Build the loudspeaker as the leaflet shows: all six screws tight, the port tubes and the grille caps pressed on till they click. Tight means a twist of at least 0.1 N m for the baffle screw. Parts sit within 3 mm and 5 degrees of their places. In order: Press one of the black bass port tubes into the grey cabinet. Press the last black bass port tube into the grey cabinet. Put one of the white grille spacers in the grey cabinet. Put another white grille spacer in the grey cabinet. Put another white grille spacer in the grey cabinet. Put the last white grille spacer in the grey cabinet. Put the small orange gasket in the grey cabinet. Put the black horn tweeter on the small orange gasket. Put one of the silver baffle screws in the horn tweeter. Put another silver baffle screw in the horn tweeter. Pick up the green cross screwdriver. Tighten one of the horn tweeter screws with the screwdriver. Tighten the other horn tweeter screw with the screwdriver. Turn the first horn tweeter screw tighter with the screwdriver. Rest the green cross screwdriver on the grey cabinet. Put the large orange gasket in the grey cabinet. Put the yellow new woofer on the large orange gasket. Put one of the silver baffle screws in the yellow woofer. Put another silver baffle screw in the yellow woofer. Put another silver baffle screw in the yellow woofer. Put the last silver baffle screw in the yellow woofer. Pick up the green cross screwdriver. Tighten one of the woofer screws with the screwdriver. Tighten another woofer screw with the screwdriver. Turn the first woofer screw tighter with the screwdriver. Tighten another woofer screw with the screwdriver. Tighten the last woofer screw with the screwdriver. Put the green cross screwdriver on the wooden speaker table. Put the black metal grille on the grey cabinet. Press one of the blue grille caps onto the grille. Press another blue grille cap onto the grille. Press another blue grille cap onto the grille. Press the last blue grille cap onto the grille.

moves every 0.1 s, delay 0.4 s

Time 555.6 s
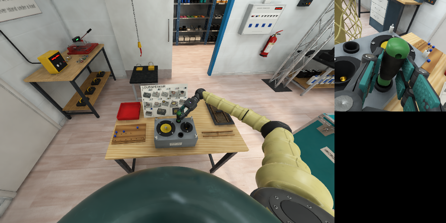C548 R526661388430541441436500577032e641624328 E495548

R501444499500501499500e508479502
R510451494504504494500e518472493
R520464487509507489500e530467482
R530477481512510483500e538463471
R535490479513512480500e538465465
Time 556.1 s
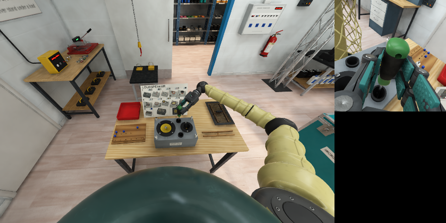C548 R526643387430541441436500577032e644618329 E495548

R534510480512512480500e533474465
R530531482510510481500e526485468
R527541483509509482500e520491472
R528542484508509482500e517491474
R528543483507510481500e514494477
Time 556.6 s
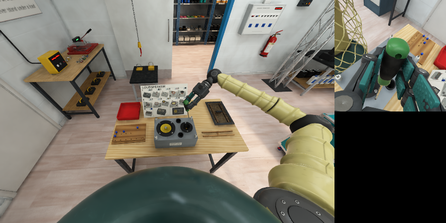C548 R538627381436566461448500585032e659601318 E495548

R528541482507510480500e511496480
R527541482506510480500e508498484
R527542483505509480500e506501487
R528542483505509480500e504503491
R528542482504510480500e502506494
